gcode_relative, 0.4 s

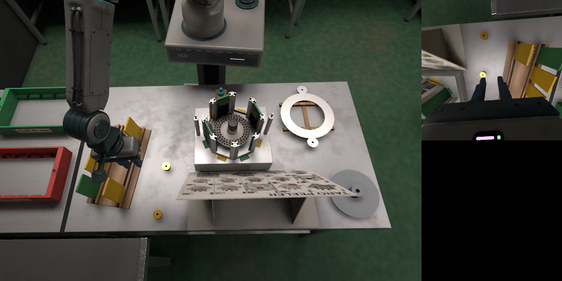R 604 -142 179, 1 12 -99, 17 -98 -12, 26. Base. Camera 826 125 848, -42 -7 -90, -11 99 -3

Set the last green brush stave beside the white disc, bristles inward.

G91 G1 X28.4 Y-99.6 Z-17.0 A1.1 B1.0 C-7.6 S25.8
